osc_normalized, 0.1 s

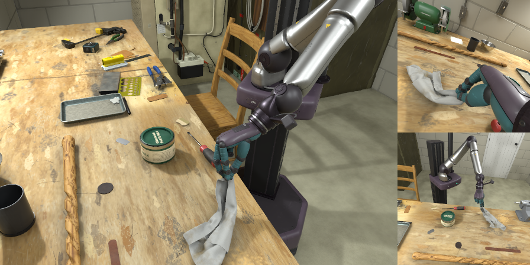R 565 21 908, 37 -1 -93, 49 -85 20, 0, tips 15 39 125, 25 47 125, 8 50 126, -10 43 56, -22 42 51. Camera 1119 196 1439, -74 -34 -57, -42 91 1

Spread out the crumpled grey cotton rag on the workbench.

[-0.112, 0.009, -0.101, 0.000, 0.014, -0.003, 1.00, 0.000, 0.000, 0.000, 0.000, 0.000, 0.000, 0.000, 0.000, 0.000, 0.000, 0.000, 0.000, 0.000, 0.000, 0.000]
